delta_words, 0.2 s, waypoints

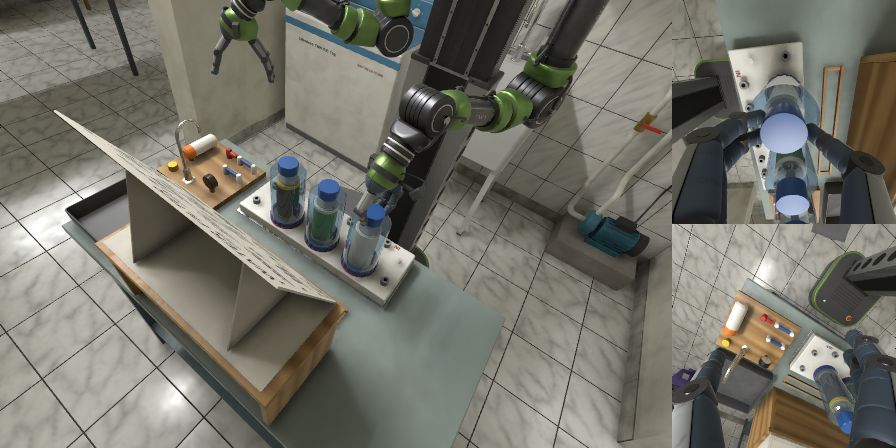R -196 445 888, 0 100 0, 100 0 1, 126, tips 0 -75 145, 12 74 146, -12 74 146. L 146 520 484, 0 100 0, -72 0 -69, 40, tips 0 30 145, 12 -27 146, -12 -27 146. Base. Camera 750, 9 76 65, 99 -12 0

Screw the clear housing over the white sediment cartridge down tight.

R right 0t500500500i500499500m500499500 L up 1 tipaway 0 open 9t500505500i500495500m500495500 B500500500
